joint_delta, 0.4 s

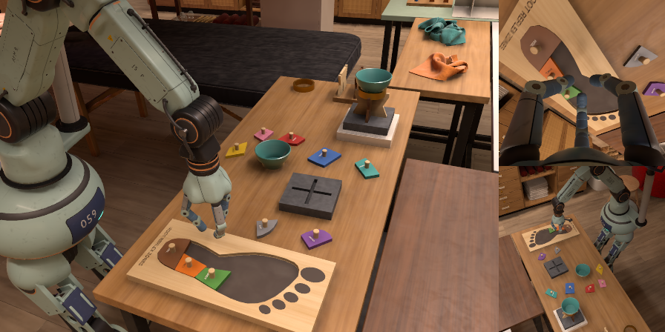R joints 8 25 107 1 41 -23, 461 -68 945, 0 -1 -100, 97 25 0, 28, tips 0 -22 146, 19 11 147, -19 11 147. Torso joints 287. Base. Camera 779 -671 1570, -29 76 -58, 95 30 -7

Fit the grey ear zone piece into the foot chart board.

R430542421490536479501t500500500i500500500m500500499
